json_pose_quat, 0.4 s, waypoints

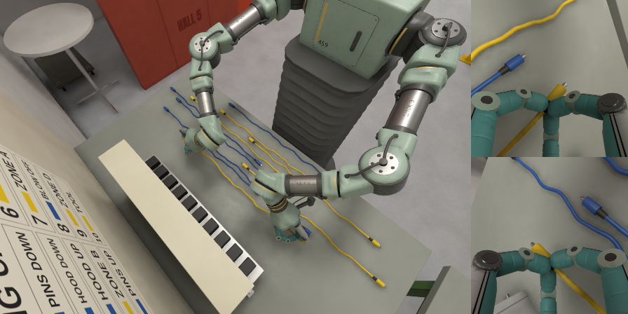R 574 -259 59, 8 -66 -74, -9 74 -67, 4, tips 0 -7 129, 10 4 132, -11 4 133. L 556 286 59, 1 67 -74, 1 74 67, 4, tips 0 7 129, 11 -4 132, -10 -4 132. Base. Camera 768 251 839, -31 -36 -88, -71 70 -3
{"right": {"position": [0.574, -0.259, 0.059], "rotation": [0.023, -0.056, 0.932, -0.357], "gripper": 0.004, "thumb": [0.000, -0.007, 0.129], "index": [0.010, 0.004, 0.132], "middle": [-0.011, 0.004, 0.133]}, "left": {"position": [0.556, 0.286, 0.059], "rotation": [0.003, 0.006, 0.934, 0.358], "gripper": 0.004, "thumb": [0.000, 0.007, 0.129], "index": [0.011, -0.004, 0.132], "middle": [-0.010, -0.004, 0.132]}, "base": [0.000, 0.000, 0.000]}

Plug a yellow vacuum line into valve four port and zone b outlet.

{"right": {"position": [0.575, -0.259, 0.059], "rotation": [0.021, -0.055, 0.932, -0.358], "gripper": 0.000, "thumb": [0.000, -0.005, 0.129], "index": [0.001, 0.000, 0.125], "middle": [-0.002, 0.001, 0.126]}, "left": {"position": [0.557, 0.286, 0.060], "rotation": [0.001, 0.006, 0.934, 0.358], "gripper": 0.000, "thumb": [0.000, 0.005, 0.128], "index": [0.002, -0.001, 0.126], "middle": [-0.001, -0.001, 0.126]}}
